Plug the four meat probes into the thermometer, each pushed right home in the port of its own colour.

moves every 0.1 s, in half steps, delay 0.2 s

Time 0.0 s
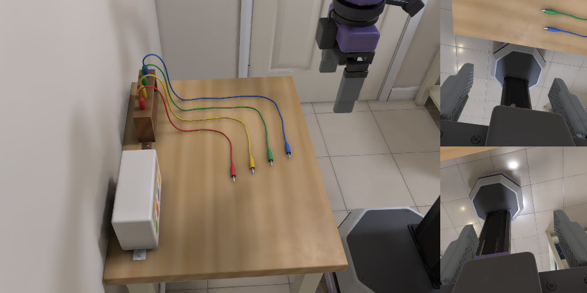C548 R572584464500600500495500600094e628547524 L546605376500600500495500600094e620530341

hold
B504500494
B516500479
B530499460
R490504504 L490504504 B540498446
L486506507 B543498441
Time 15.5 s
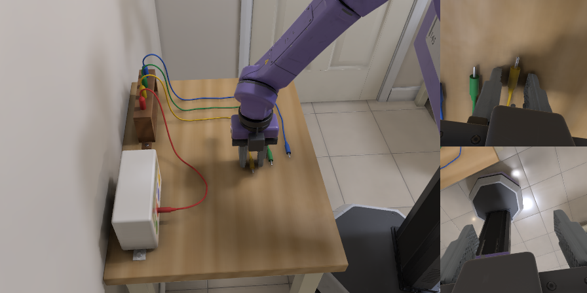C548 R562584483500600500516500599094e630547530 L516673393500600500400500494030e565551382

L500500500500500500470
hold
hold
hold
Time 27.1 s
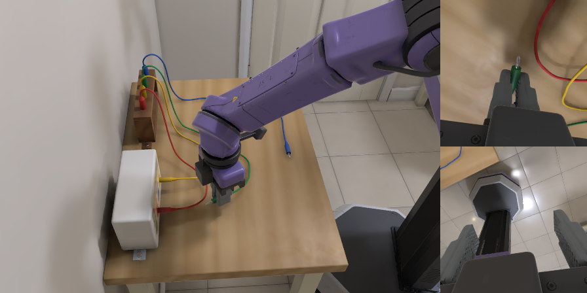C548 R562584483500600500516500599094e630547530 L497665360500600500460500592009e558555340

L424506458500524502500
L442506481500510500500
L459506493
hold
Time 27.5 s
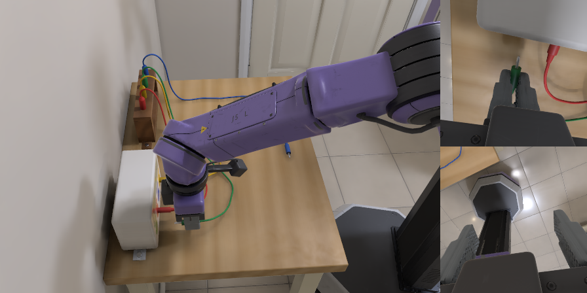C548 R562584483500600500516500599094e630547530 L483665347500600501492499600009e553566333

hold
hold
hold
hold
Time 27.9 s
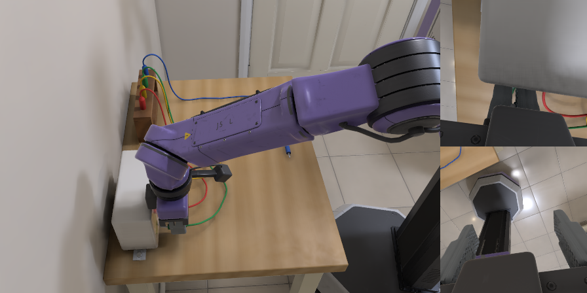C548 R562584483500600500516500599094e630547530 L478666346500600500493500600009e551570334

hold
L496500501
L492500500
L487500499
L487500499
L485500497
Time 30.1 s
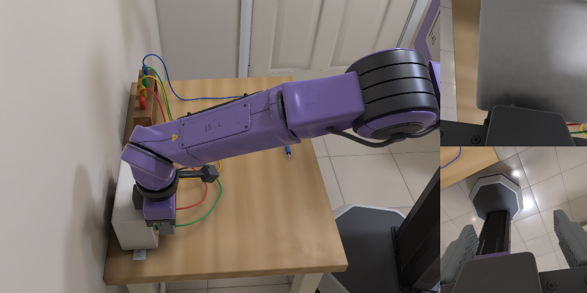C548 R563584483500600500516500599094e630547530 L473666346500600500494500600009e548575337

hold
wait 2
L498502500500500500519
hold
hold
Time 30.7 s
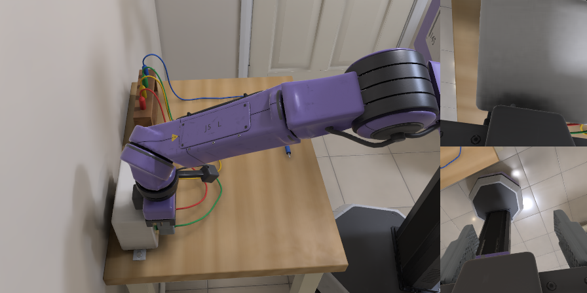C548 R563584483500600500516500599094e630547530 L473666346501600500494500600009e548575337

L500500500
hold
hold
hold
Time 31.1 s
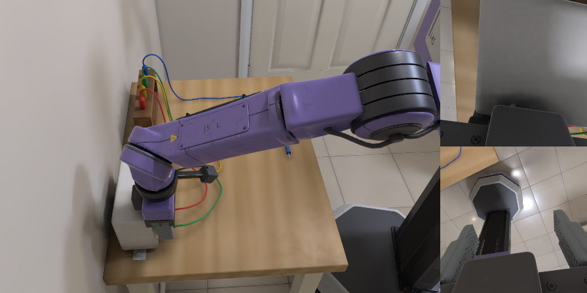C548 R562584483500600500516500599094e630547530 L473666346501600500493500600028e548576337

L504478501500500502500
L513458501
L535448502500498502500
L563456506500494500500
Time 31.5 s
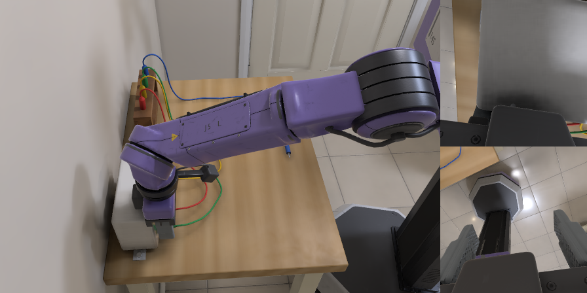C548 R562584483500600500516500599094e630547530 L473665346500600500493500600028e548575337

L587470523500482500500
L605482543500466500500
L612494572500444498500
L612500593500424498500e540420558
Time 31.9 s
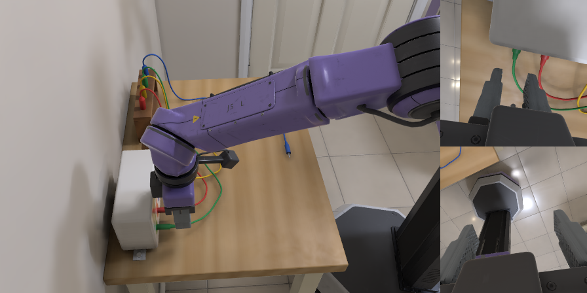C548 R563584483500600500516500599094e630547530 L483658348499600500488499599028e554563334

L608506608500410498500
L603510613500404498500
L601512614501402498500
L600512612501400498504
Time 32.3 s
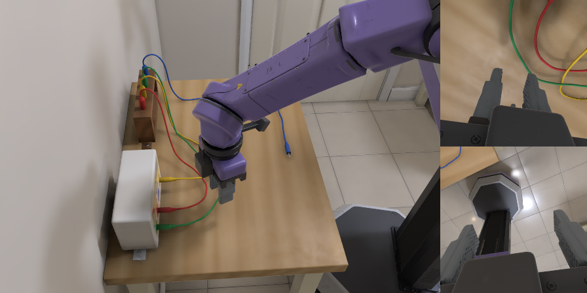C548 R562584483500600500516500599094e630547530 L501658363499600500449500586028e562549341

L602512610502400500500
L604512609500402500500
L604512611500408500500
L602514612500416500500e559488601
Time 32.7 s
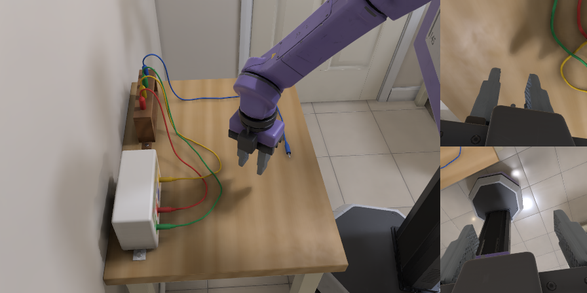C548 R562584483500600500516500599094e630547530 L518660381499600500411499545032e568541361

L592522602502436500500e542498574
L575532585501458498503e517508547
L550540556501478498500e492516527
L528544530501490498495e479520515
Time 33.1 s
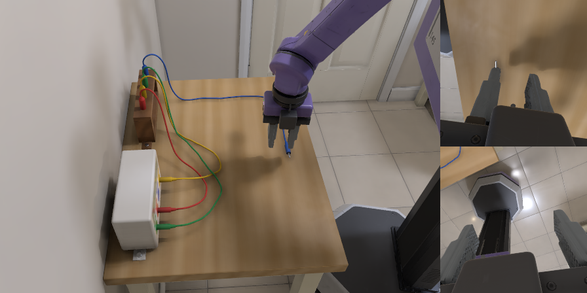C548 R563584484500600500516500599094e630547530 L534662399499600499400499502035e578538378

L511532512
hold
hold
hold
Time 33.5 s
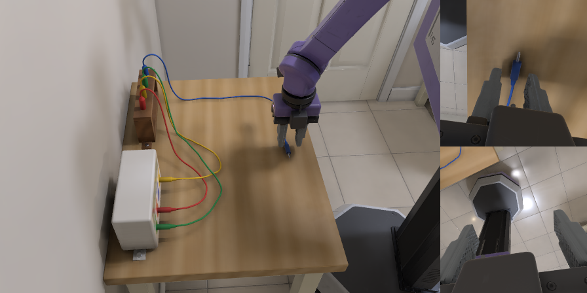C548 R562584483500600500516500599094e630547530 L539668404500600499400500495030e576541382

hold
L500502500
hold
hold
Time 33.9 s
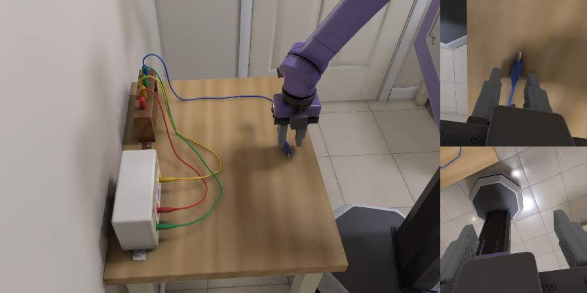C548 R563584483500600500516500599094e630547530 L539669404500600500400500495030e576542382

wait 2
L500502500
L498506500500498500500
L498510500
L496512499
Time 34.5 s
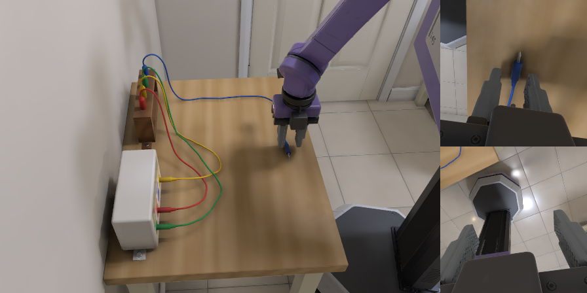C548 R563584483500600500516500599094e630547530 L539669404500600500400500495030e575542382

L496512499500498500500
L498512499
L498512500
L500512500
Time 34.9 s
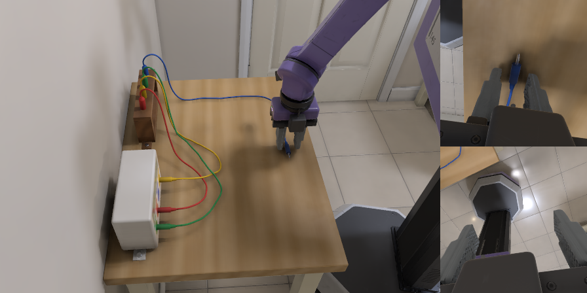C548 R562584483500600500516500599094e630547530 L538671404500600500400500494030e574543383

L500510500
hold
L500504500
hold
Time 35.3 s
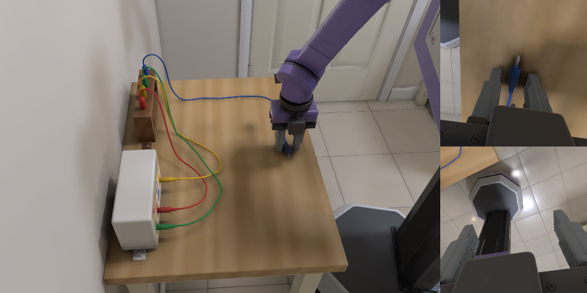C548 R562584483500600500516500599094e630547530 L538673404500600500400500494030e573544384

L500502500500500500469
hold
hold
hold
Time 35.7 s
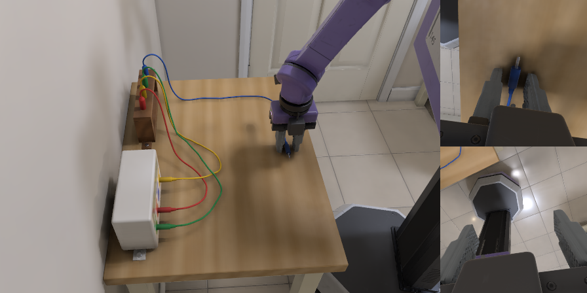C548 R562584483500600500516500599094e630547530 L538673404500600500400500494013e573545384

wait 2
L490478492
L475460483500506500500
L451456464500520500500
L428466447500540500500
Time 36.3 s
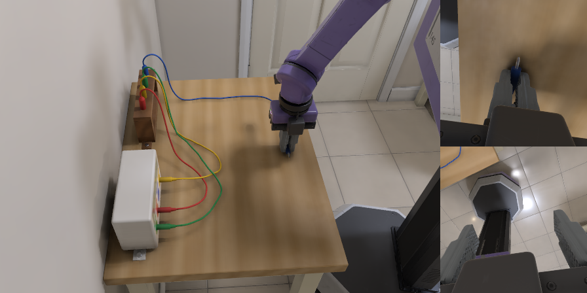C548 R562584483500600500516500599094e630547530 L537672404500600500400500494009e573545384

L411480435500564500500
L401490427500586500500
L400496425500598500500e441530399
L400496423500604502500e444538394
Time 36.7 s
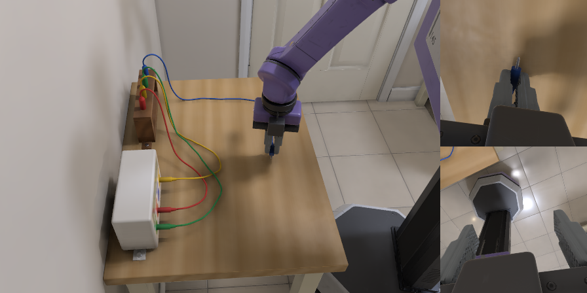C548 R563584483500600500516500599094e630547530 L526666396500600500402500518009e570543375

L403496420499604502500e450544395
L403496420499604502500
L401496421499604502500
L398496423500602500500
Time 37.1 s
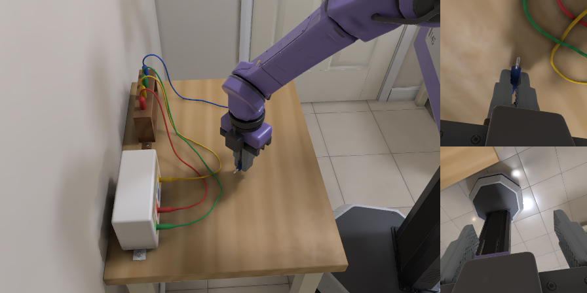C548 R562584483500600500516500599094e630547530 L509665383500600500429500570009e560549357

L393496429500590500500
L392496435500574500500
L402500451499548502500
L418504468
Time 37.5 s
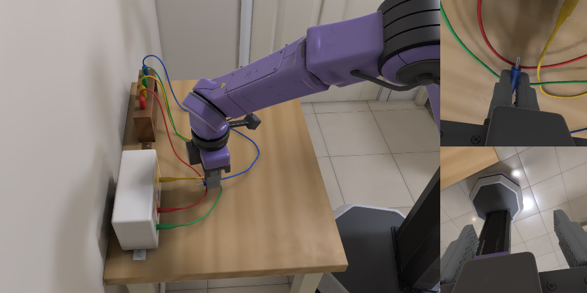C548 R562584483500600500516500599094e630547530 L492665371500600500477500597009e554559343

L441506487
L462504497500502502500
L480502503
hold
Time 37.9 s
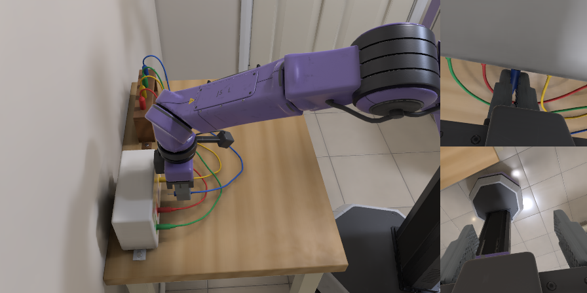C548 R562584483500600500516500599094e630547530 L479666365500600500493500600009e549570341

hold
hold
hold
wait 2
L496500499
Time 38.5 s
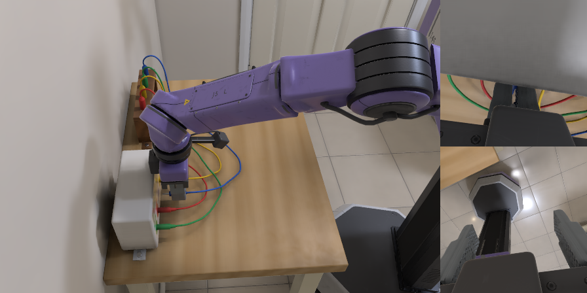C548 R562584483500600500516500599094e630547530 L477666365499600500493500600009e548572342

L491500498
L487500499
L485500499
L485500499
L487500499
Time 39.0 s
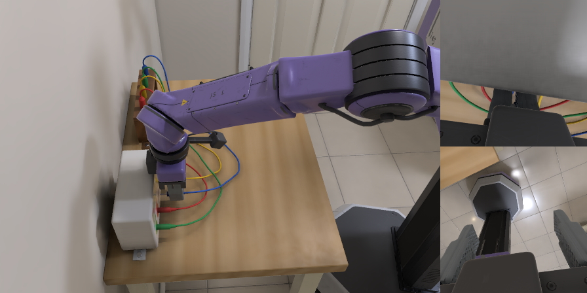C548 R562584483500600500516500599094e630547530 L476666365499600500493500600009e548573343

L485500497
L483498498
L483498498
L483498498
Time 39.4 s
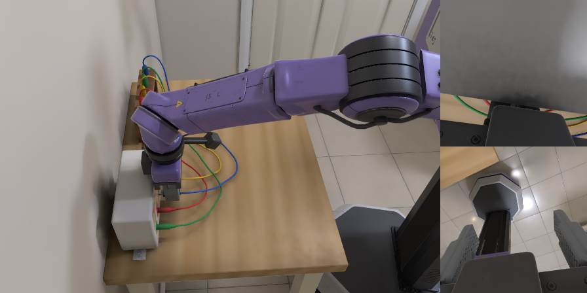C548 R563584483500600500516500599094e630547530 L474666365500600500493500600009e547575344

L481498498
L479498497
L477498497
L477500497
